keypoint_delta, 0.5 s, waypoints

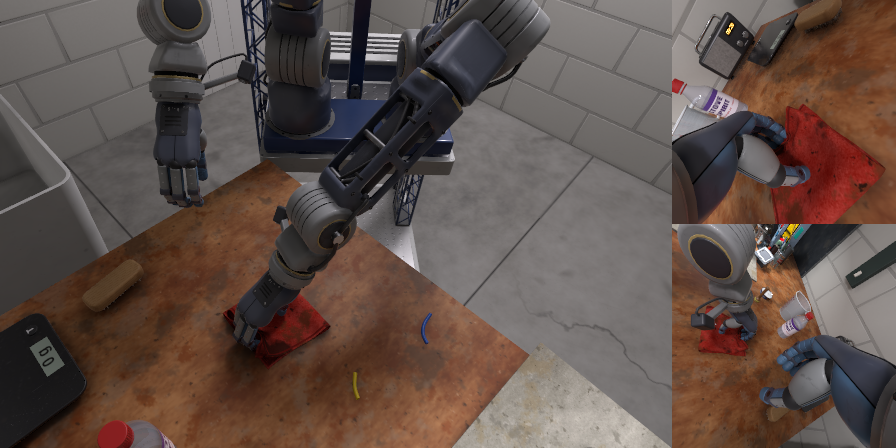R -174 421 416, 0 100 0, 1 0 -100, 37, tips 13 15 105, 17 64 105, 3 64 105, -11 65 102. L -83 599 302, 4 100 3, 78 -5 63, 46, tips 13 -11 104, 17 -70 105, 3 -70 105, -11 -68 102. Camera 1475, 4 76 64, 100 -5 0

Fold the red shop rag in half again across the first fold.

R500500500500500504500500495t500500500i500501500m500500500r500499500 L504503503478503482509498507t501485498i500508499m500505500r500504500
